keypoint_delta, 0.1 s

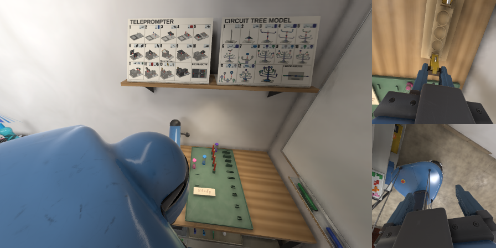R 278 762 -176, 0 100 0, 50 0 -87, 94. L -73 720 700, 0 100 -1, 19 1 98, 28. Base. Head 60 35. Camera 1610, 0 57 82, 100 0 0

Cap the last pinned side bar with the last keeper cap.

R500500500 L500501500503501515497501486 B500500500
